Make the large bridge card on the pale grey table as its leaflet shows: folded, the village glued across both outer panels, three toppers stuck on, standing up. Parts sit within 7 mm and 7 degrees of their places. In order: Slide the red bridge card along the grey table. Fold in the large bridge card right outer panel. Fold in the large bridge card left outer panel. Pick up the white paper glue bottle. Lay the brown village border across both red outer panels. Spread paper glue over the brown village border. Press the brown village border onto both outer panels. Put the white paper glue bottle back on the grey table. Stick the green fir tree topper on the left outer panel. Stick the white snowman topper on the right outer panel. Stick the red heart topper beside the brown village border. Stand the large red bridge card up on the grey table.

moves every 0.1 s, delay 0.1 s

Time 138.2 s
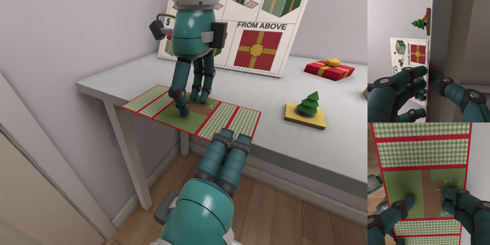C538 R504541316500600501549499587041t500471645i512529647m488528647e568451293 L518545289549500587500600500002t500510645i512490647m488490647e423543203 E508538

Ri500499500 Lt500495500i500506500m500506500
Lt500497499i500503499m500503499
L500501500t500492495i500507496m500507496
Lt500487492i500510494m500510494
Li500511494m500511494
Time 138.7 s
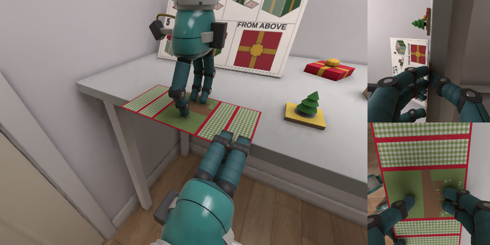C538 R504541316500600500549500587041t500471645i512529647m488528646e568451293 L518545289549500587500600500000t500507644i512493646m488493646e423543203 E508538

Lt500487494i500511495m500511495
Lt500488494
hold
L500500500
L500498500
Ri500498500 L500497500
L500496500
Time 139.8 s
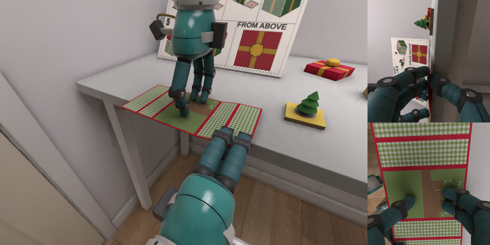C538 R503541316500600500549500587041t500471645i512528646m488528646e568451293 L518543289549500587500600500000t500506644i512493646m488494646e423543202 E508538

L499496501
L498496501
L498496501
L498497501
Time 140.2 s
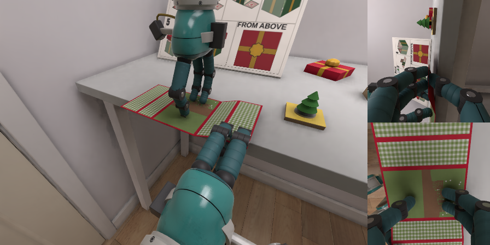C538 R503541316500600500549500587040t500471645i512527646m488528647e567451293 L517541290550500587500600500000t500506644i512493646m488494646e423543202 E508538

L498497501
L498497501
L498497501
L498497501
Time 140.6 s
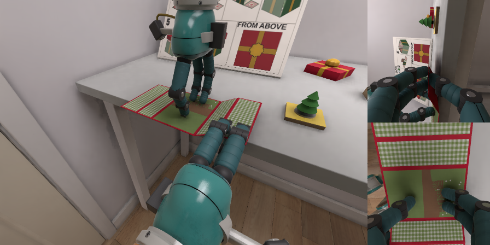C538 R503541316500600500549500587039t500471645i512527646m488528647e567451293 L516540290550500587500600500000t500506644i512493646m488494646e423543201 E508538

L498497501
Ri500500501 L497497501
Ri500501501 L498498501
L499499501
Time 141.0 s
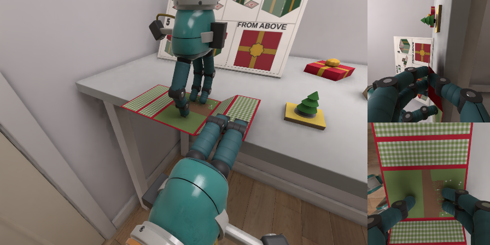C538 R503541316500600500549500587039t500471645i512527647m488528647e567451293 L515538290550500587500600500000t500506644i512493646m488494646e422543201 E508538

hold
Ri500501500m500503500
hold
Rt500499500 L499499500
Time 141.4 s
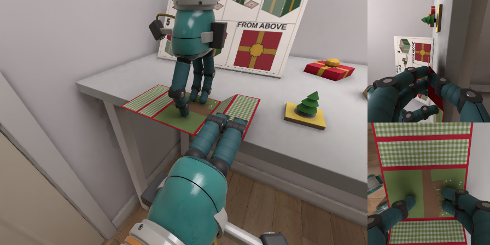C538 R503541316500600501549499587039t500471645i512527647m488528647e567451293 L515538290549500587500600500000t500506644i512493646m488494646e422543202 E508538

Ri500502500 L498498501
L498498502
Rm500501501 L497498502
L497498502
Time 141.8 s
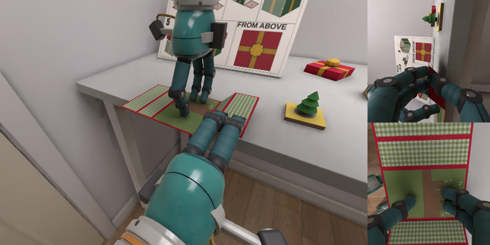C538 R503541315500600500549500587040t500471645i512528646m488529646e568451293 L514537291550500587500600500000t500506644i512493646m488494646e422543202 E508538

L497498502
L496498502
Ri500501501m500501501 L496498502
L496499502
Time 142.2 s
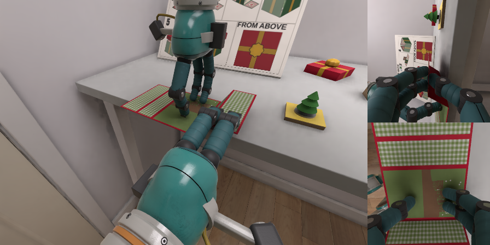C538 R503541316500600500549500587041t500471645i512528646m488528647e567451293 L513536292550500587500600500000t500506644i512493646m488494646e420542202 E508538

L496499503
L496499503
L496499503
L496500503
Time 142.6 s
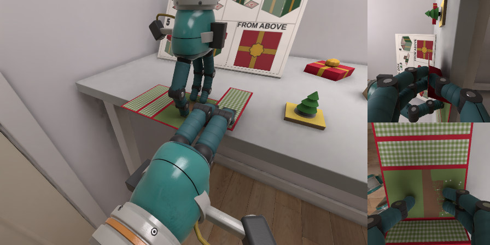C538 R503541316500600501549499587041t500471645i512528647m488528647e567451293 L512536293550500587500600500000t500506644i512493646m488494646e419542203 E508538

L496500502
L496500502e495501503
Rm500501500e499499500 L496500502
L496500502
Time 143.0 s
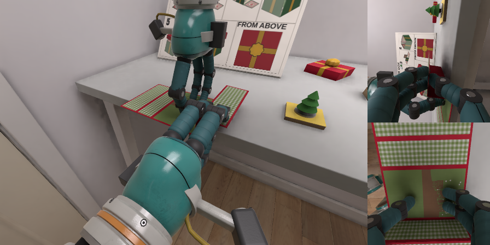C538 R503540316500600501549499587041t500471645i512528647m488528647e567451293 L510535294549500587500600500000t500506644i512494646m488493646e417542204 E508538

L496500503
L496501502
L496501502
L497501502
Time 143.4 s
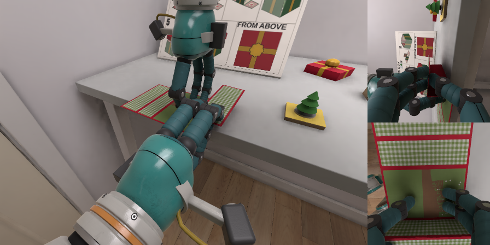C538 R503541316500600501549499587041t500471645i512528647m488528647e567450293 L508536295549500587500600500000t500506644i512494646m488493646e416542204 E508538

Rm500500501
Rt500501500
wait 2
Ri500501500 Lt500493497i500506497m500507497
Rm500501500 Lt500499500i500501500m500501500
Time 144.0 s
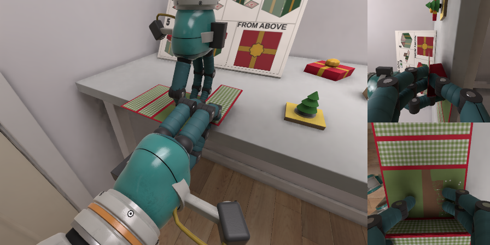C538 R504541316500600501549499587040t500471645i512528647m488528647e567450292 L508536295549500587500600500000t500506644i512494646m488493646e416542204 E508538

Rt500499500 Lt500501500i500499500m500499500
Lt500503500i500497500m500497500
L500500501t500504499i500496499m500497499
Lt500508500i500492500m500493500
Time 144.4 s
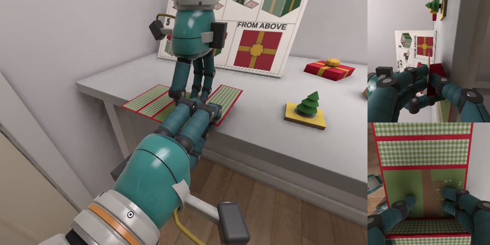C538 R504541316500600501549499587040t500471645i512528647m488528647e567450293 L508536295549500587500600500000t500508645i512492646m488491647e416542204 E508538

Lt500510500i500490500m500491500
Lt500509501
hold
hold
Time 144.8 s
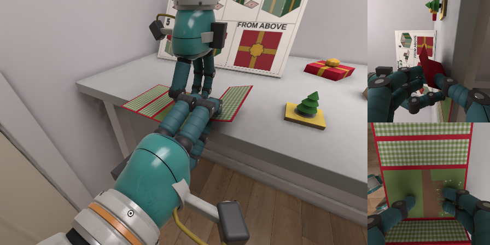C538 R504541316500600501549499587040t500471645i512528647m488528647e567450293 L508536295549500587500600500019t500518645i512482646m488483647e416542204 E508538

Rt500499501
hold
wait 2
Rt500498500
Ri500499500
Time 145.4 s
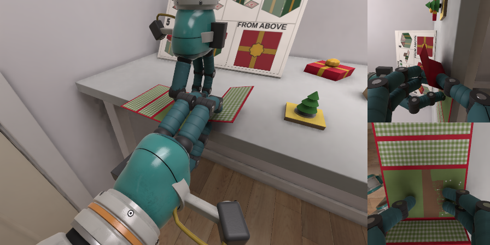C538 R504541316500600500549500587040t500471645i512528647m488528646e567450292 L508536295549500587500600500021t500520645i512481646m488481647e416542204 E508538

Ri500499500
Ri500500501
Ri500501500
Ri500501500
Rm500500501 L501501499
L502501498
L503501498
L504501497
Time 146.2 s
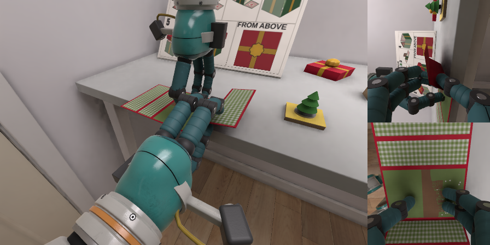C538 R504541316500600500549499587041t500471645i512528646m488528647e567450292 L508536294549500587500600500021t500520645i512481646m488481647e416542204 E508538

Ri500499500 L505501496
Rt500499501m500501500 L506501496
L506501496
L505501496
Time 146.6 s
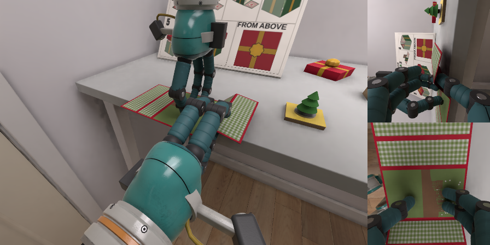C538 R504541316500600500549500587040t500471646i512528646m488528647e567450292 L511536292549500587500600500021t500520645i512481646m488481647e418542202 E508538

R500501500 L505501496
R500500500 L505502496
R500498501 L505502496
R500496501 L504501497
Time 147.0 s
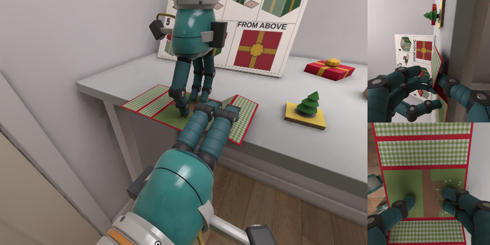C538 R504540315500600500549500587040t500471646i512528646m488528647e567450292 L513537291549500587499600500021t500520645i512481646m488481647e420542201 E508538

R500495502 L503500497
R499497502t500501499
R498499503
R497500504 L500501500
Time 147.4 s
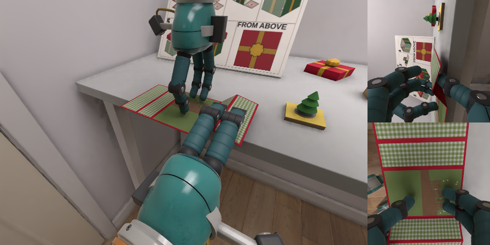C538 R503539316500600500549500587040t500471646i512528646m488528647e567450292 L514537290549500587500600500021t500520645i512481646m488481647e421542200 E508538

R496501505
R496501505
R496500504
R496500503
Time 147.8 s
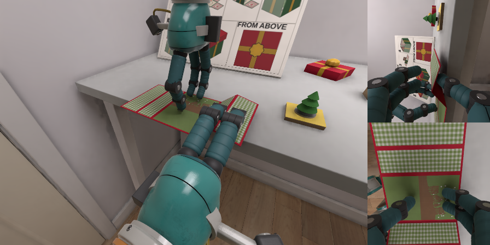C538 R501539318500600500549500587040t500471645i512528646m488528647e565451293 L514537290549500587500600500021t500520645i512481646m488481647e421542200 E508538

R497501502
R499503502
R500504502
R500504501
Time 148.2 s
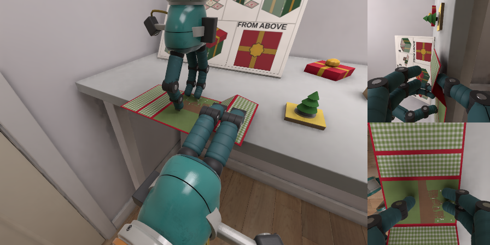C538 R501540319500600500549500587040t500471645i512528646m488528647e564452293 L514537290549500587500600500021t500520645i512481646m488481647e421542200 E508538

R500503500
R500503500
hold
Ri500501500 L500500500
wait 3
L501501499
L502502499
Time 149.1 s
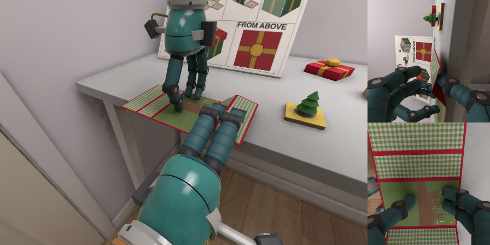C538 R501541319500600500549500587040t500471645i512528646m488528646e564452293 L514537290549500587500600500021t500520645i512481646m488481647e421542200 E508538

Ri500501501 L503502498
Rm500500501 L503502498
Rt500500501 L502502498
L502502499
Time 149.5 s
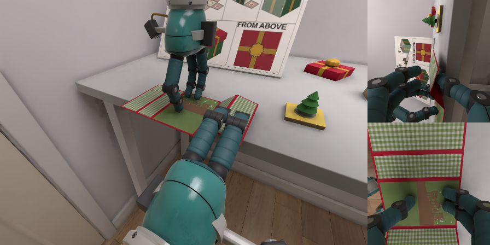C538 R501541319500600500549500587040t500471645i512528647m488528647e564452293 L515538289549500587500600500021t500520645i512481646m488481647e422542200 E508538

hold
L501501500
Rt500500499
hold
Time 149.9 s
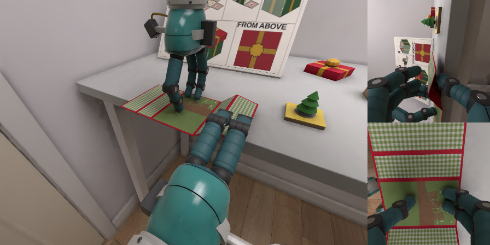C538 R501541320500600500549499587040t500471645i512528647m488528647e564452293 L516539289549500587500600500021t500520645i512481646m488481647e422542200 E508538

Ri500501500m500500499
Lt500496500i500503500m500504500
Lt500495500i500504500m500505500
Lm500505500
Lt500495500i500504500m500505500
Lt500495500i500504500m500505500
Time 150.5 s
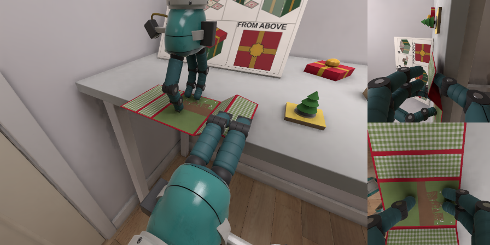C538 R501541320500600500549499587040t500471645i512528646m488528646e564452293 L516538289549500587500600500013t500515645i512484646m488486647e422542200 E508538

Lt500495500i500504500m500505500
Lt500495500i500504500m500505500
Lt500495500i500504500m500505500
Lt500495500i500504500m500505500
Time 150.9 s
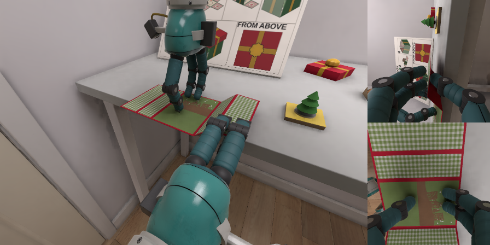C538 R501541320500600500549499587040t500471645i512528646m488528646e564452293 L516538289549500587500600500001t500509645i512489646m488492647e422542200 E508538

Li500504500m500504500
Lt500501500i500504500m500501499
Li500502500
Lt500493497i500503498m500506497
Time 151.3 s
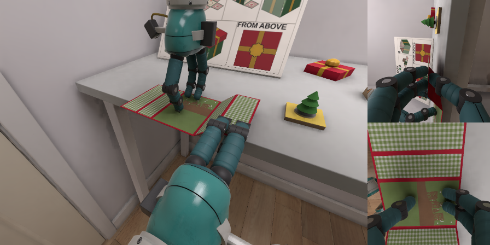C538 R501541320500600501549499587040t500471645i512528646m488528646e564452293 L516538289549500587500600500000t500509646i512493647m488492647e422542200 E508538

Lt500486494i500505497m500510496
Lt500482492i500509496m500513495
Lt500485493i500510496
Lt500486493
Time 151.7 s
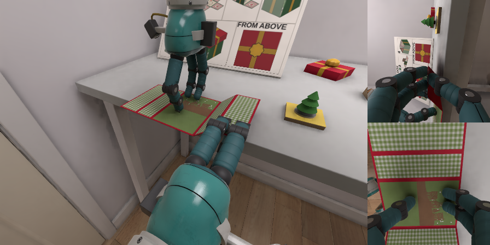C538 R501541320500600500549499587040t500471645i512528646m488528646e564452293 L516538289549500587500600500000t500506645i512492646m488493647e422542200 E508538

Li500511495m500513494
L499498501
L497497502
L496497502
L496497502
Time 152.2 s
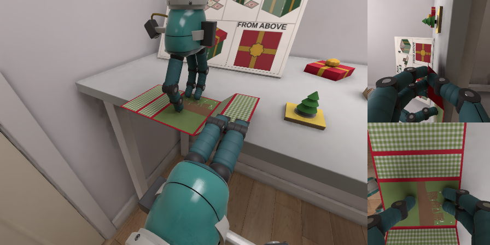C538 R501541320500600500549499587040t500471645i512528646m488528646e564452293 L515538289549500587500600500000t500506645i512492646m488494647e422542200 E508538

L496497503
L496497503e496501504
L496498503
L496498502
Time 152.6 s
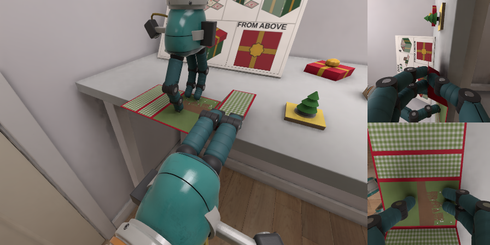C538 R501541320500600501549499587040t500471645i512528646m488528646e564452293 L513536290549500587500600500000t500506645i512493646m488493647e420542201 E508538

R500502500 L496498503
L496498503
L495499503
L495499503
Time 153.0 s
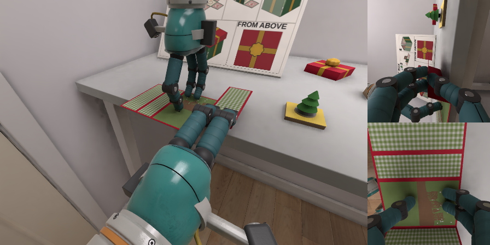C538 R501540320500600501549499587040t500471645i512528646m488528646e564452293 L511535291549500587500600500000t500506645i512493646m488494647e418542202 E508538

L495499503
L495500503
Ri500502501 L495500503
L496501502
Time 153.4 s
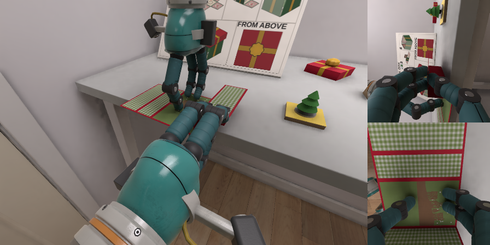C538 R501540320500600501549499587040t500471645i512528646m488528646e564452293 L509535292549500587500600500000t500506645i512493646m488494647e417541202 E508538

L496501502
L495501503
L495502503
L495502503
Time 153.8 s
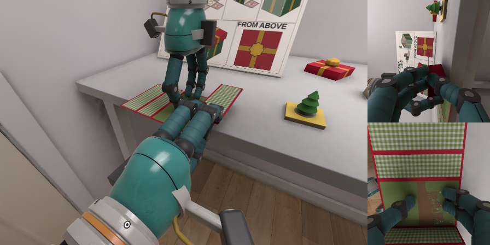C538 R501540320500600501549499587040t500471645i512528646m488528646e564452293 L507535293549500587500600500000t500506645i512493646m488493647e415541203 E508538

L496502502
L496503502
L496503502
L496503502
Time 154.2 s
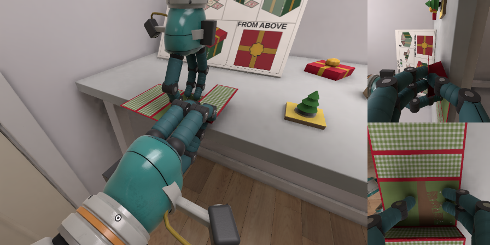C538 R501540320500600501549499587040t500471645i512528646m488528646e564452293 L505536294549500587500600500000t500506645i512493646m488493647e414541203 E508538

hold
hold
hold
L498502501
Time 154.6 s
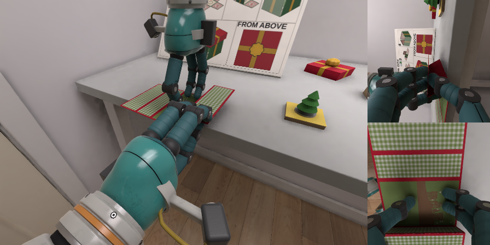C538 R501540320500600501549499587040t500471645i512528646m488528646e564452293 L505537295549500587499600500000t500506645i512493646m488493647e414541203 E508538

L497503501
Ri500502502 L497503501
L498502501e497500502
L498502501
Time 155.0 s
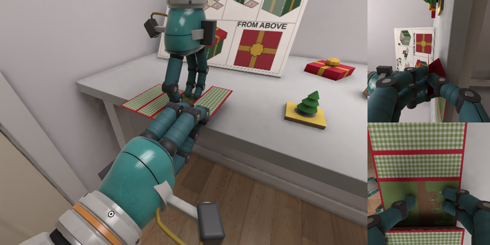C538 R501540320500600501549499587040t500471645i512528647m488528646e564452293 L504537295549500587499600500000t500506645i512493646m488493647e413540203 E508538

Ri500502501 L498502501
L498503501
hold
L499502500
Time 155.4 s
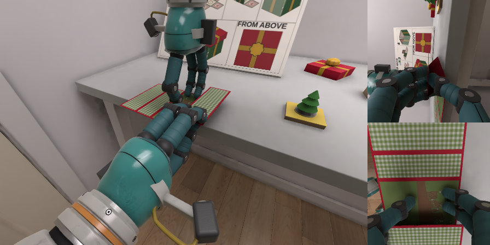C538 R501540320500600501549499587040t500471645i512528647m488528646e564452293 L503538296549500587500600500000t500505645i512493646m488493647e412540203 E508538

hold
Ri500503500 L499502500
hold
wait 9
L500500500
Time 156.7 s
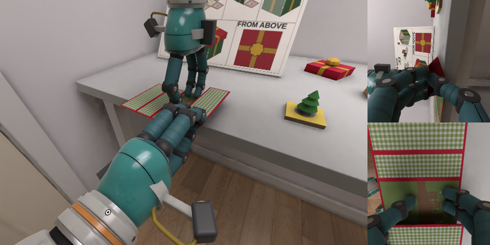C538 R501540320500600501549499587040t500471645i512528646m488528646e564452293 L503538296549500587500600500000t500505645i512492646m488493647e412540203 E508538

L501499499
Ri500502501 L503497498
L504496498
L505495497
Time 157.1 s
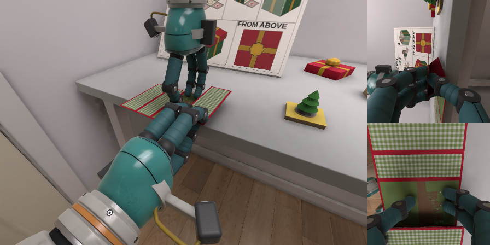C538 R501540320500600500549499587040t500471645i512528646m488528646e564452293 L504537295549500587499600500000t500505645i512493646m488493647e413540203 E508538

L505496497
L505497497
L506497497
L506497496
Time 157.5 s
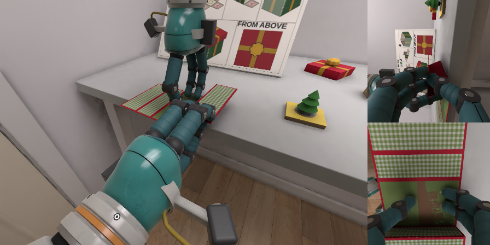C538 R501540320500600501549499587040t500471645i512528646m488528646e564452293 L506535294549500587500600500000t500505645i512493646m488493647e415541203 E508538

L506498496
L506499497
L505500498
L503500499
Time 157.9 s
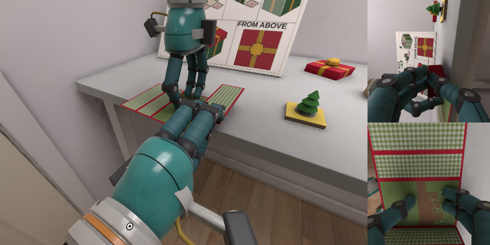C538 R501540320500600501549499587040t500471645i512528646m488528646e564452293 L509535292549500587500600500000t500505645i512493646m488493647e417541202 E508538

L502500499
hold
hold
hold
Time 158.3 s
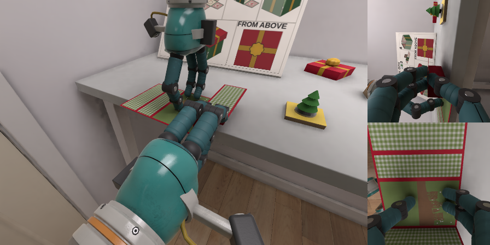C538 R501540320500600501549499587040t500471645i512528646m488528646e564452293 L509535292549500587500600500000t500505645i512493646m488493647e417541202 E508538

Lt500493497i500506498m500506498
Lt500501500i500501500m500501500
Lt500501500i500498500m500498500
Lt500502500i500497500m500497500
Lt500503500i500496500m500496500
Lt500509500i500492500m500492500
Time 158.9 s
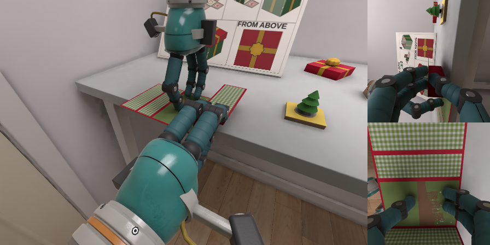C538 R501540320500600501549499587040t500471645i512528647m488528646e564452293 L509535292549500587500600500000t500508646i512490646m488491647e417541202 E508538

Lt500513500i500489500m500489500
Li500492500
hold
hold
